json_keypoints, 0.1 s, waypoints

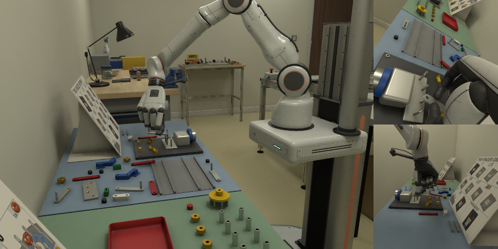R 535 -191 872, -1 -1 -100, 40 92 -1, 2, tips 25 49 155, 26 80 157, 9 64 89, -14 61 80, -31 59 72. Base. Camera 804 1018 1264, -29 -92 -28, -95 31 -2
{"arm": {"points": [536.0, -190.0, 991.8, 531.0, -200.9, 871.9, 539.7, -180.9, 871.7], "thumb": [24.6, 49.1, 155.2], "index": [25.7, 80.2, 157.1], "middle": [9.4, 64.2, 88.9], "ring": [-14.2, 60.8, 79.7], "little": [-31.3, 59.1, 72.4]}, "base": [0.0, 0.0, 0.000]}

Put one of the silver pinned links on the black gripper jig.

{"arm": {"points": [536.2, -189.8, 991.9, 531.4, -199.9, 872.0, 539.6, -181.7, 871.8], "thumb": [26.0, 59.7, 149.7], "index": [27.9, 70.0, 151.5], "middle": [9.4, 64.3, 88.9], "ring": [-14.7, 60.5, 79.1], "little": [-30.1, 58.7, 73.9]}}
